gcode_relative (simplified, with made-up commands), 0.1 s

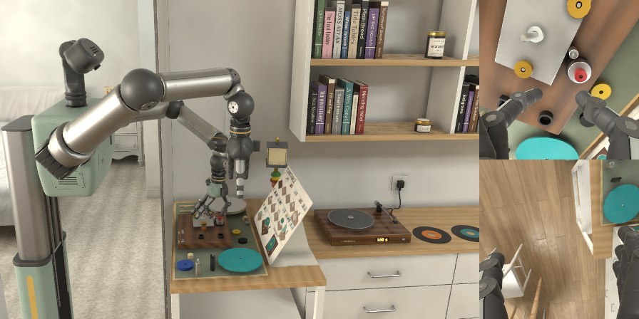R 571 -198 453, 0 0 -100, 0 100 0, 126, tips 0 -75 145, 23 74 147, 0 74 147, -23 74 147. L 499 327 105, -4 -3 -100, 90 44 -5, 38, tips 0 28 145, 23 -103 129, 0 -27 147, -23 -102 129. Base. Camera 519 -1475 954, 4 95 -32, 100 -3 2

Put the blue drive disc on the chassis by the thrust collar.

T2 G91 G1 X-10.9 Y-22.9 Z-0.1 A0.2 B-0.1 C-4.9 S59.2
T2 M100 (thumb) 0.0 3.1 0.0
T2 M100 (middle) 0.0 -3.3 0.0
